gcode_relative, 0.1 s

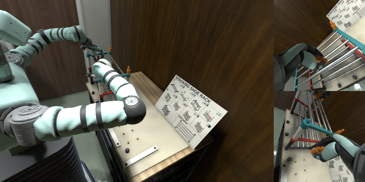R 445 -47 284, 1 1 -100, 84 54 1, 14, tips 13 27 104, 21 53 105, 5 53 104. L 490 160 363, 1 0 -100, -99 13 -1, 14, tips 12 -27 104, 20 -54 105, 5 -53 105. Base. Camera 88 -644 783, 56 58 -60, 75 -65 7

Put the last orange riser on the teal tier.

T1 G91 G1 X-1.3 Y12.0 Z10.5 A0.0 B0.0 C0.0 S0.0
T2 G91 G1 X4.6 Y23.8 Z0.2 A-0.1 B0.0 C-0.4 S0.0
